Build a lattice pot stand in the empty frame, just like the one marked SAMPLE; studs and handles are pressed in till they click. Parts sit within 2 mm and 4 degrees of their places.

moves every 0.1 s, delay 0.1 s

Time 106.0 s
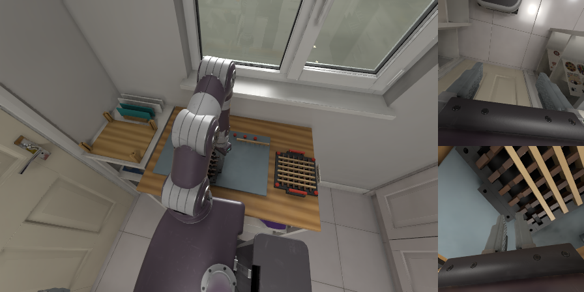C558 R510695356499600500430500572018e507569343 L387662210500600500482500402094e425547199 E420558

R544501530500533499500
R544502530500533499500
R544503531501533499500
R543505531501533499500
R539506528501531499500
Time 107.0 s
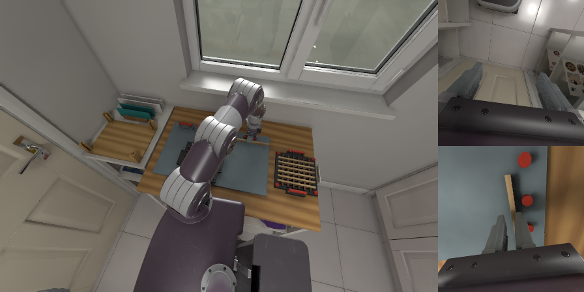C558 R547699382499600500521501598018e523588345 L387662209500600500482500402094e424547198 E420558

R500499500500500499500
R499499499
hold
hold
hold
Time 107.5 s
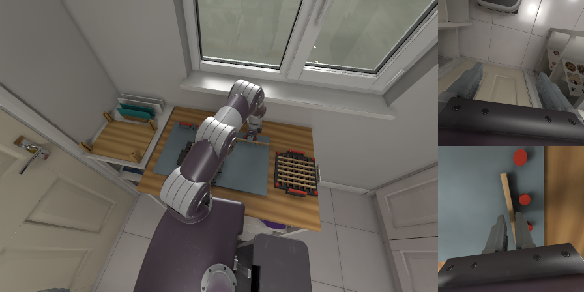C558 R547699382500600499521501598018e523588345 L387662209500600500482500402094e424547199 E420558

hold
hold
R499499499
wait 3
R500507500
R500513500
R499511500
R500504500501501500482
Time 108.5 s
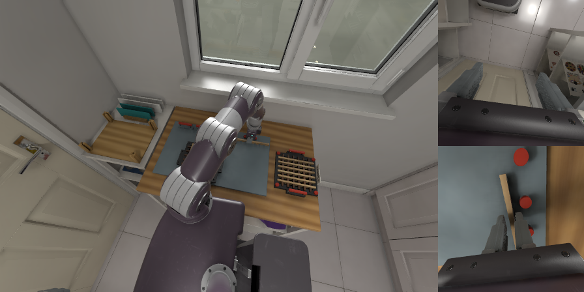C558 R547703383500600499521501598018e524592346 L387662209500600500482500402094e424547198 E420558

R500501499
hold
hold
R499498498
R500488499
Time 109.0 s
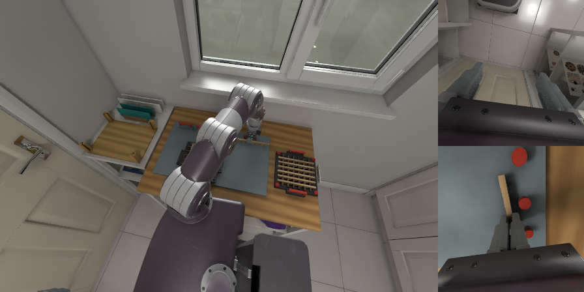C558 R547703383500600500522500598008e524592345 L387662209500600500482500402094e424547199 E420558

R499478499500498500500
R491478492500491500500
R480484483500482500500
R470489476500475500500
R464492471499470500500
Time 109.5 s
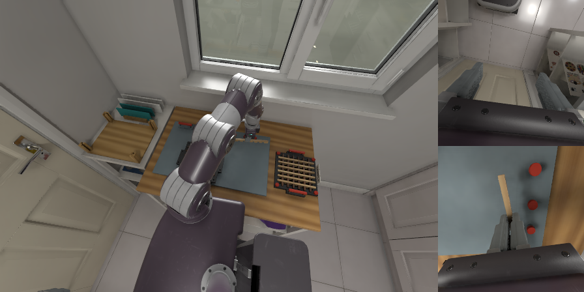C558 R540695377500600501498499600008e520579343 L387662209500600500482500402094e424547199 E420558

R462495469499467500500
R461497470499467501500
R461498470499467501500
R461498470499467501500
R460498470500467500500
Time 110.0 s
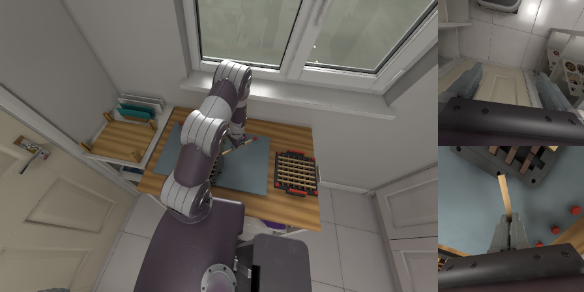C558 R520694361500600500442500581008e510570341 L387662209500600500482500402094e425547199 E420558

R460499470500467500500
R460501469499467500500
R461502470499468501500
R466504474500472501500
R473506478500477500500e482505508 Le501500500
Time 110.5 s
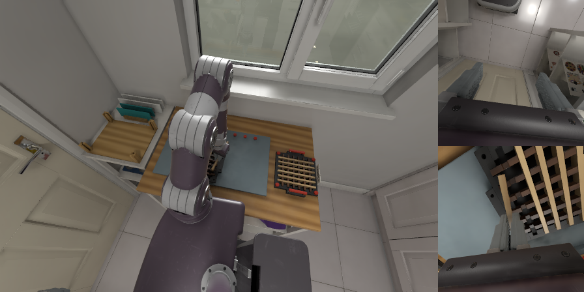C558 R499694347500600500407500536008e498567341 L387662210500600500482500402094e425547199 E420558

R483507485500485500500
R491506492500492500500
R497503496
R500500498500499500500
hold
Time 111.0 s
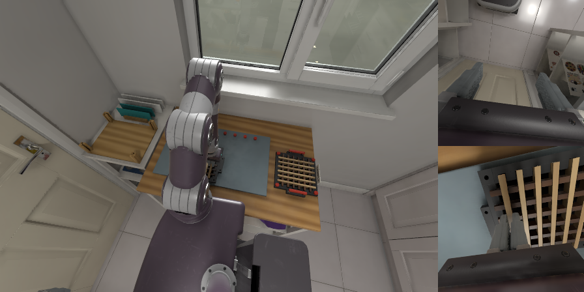C558 R494697343500600500402500521008e495570344 L387663210500600500482500402094e425548199 E420558

hold
R500503500502500500500
R500507501503500500500
R500507500
R500505499
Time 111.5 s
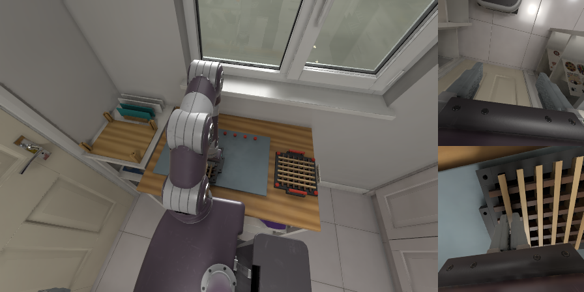C558 R494700343500600502402500521008e495573345 L387663210500600500482500402094e425548199 E420558

R500503497
R499502496
R499502496500500500500
R500502498498500500500
R500502499
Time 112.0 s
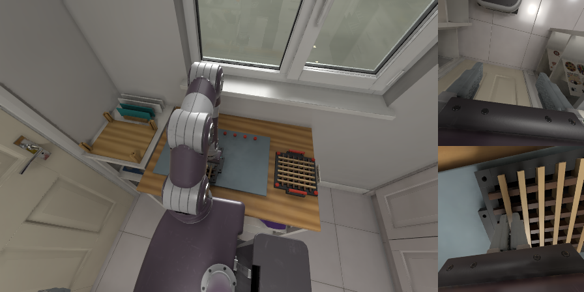C558 R494701343500600501402500521008e495574346 L387663210500600500482500402094e425548199 E420558

R501502500
hold
R500500500500500501500
hold
hold
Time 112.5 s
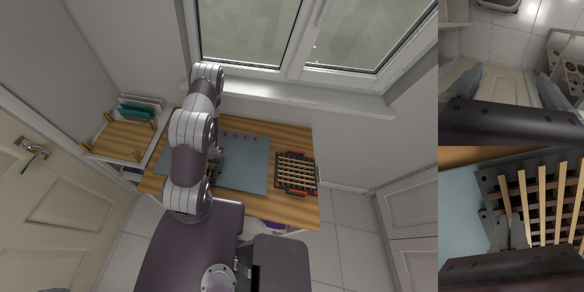C558 R494702343500600500402500521008e495575346 L387663210500600500482500402094e425548199 E420558

R500499499500500500514
R500499499500500500510
hold
hold
R501498499
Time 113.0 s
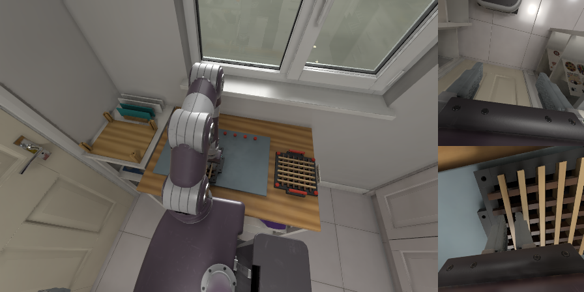C558 R494702343500600500402500521018e495575346 L387663210500600500482500402094e425548199 E420558

R501492499
R501486501500501500510
R504486512500505500500
R508489523500510500500
R513492536500515500500
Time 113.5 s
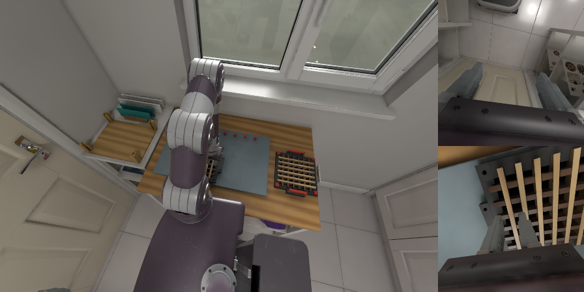C558 R496697348500600500404500528028e496570344 L387663210500600500482500402094e425548199 E420558

R515494544500518500500e504502499 Le499500500
R516496547500520500500
R516497547500520500500
R517500546501519500500
R518502546501519500500
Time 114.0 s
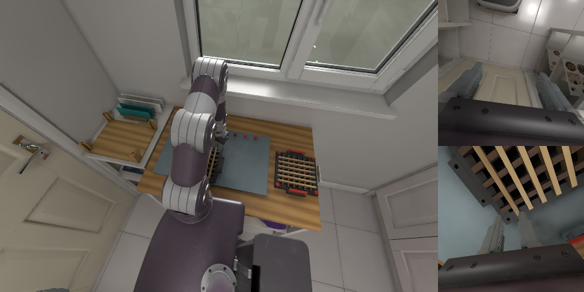C558 R505694373500600499420500560028e499573347 L387661210500600500482500402094e425547199 E420558

R518504547501519500500
R517505547501519500500
R515506541501516499500
R512506533501513499500
R508506521501509500500
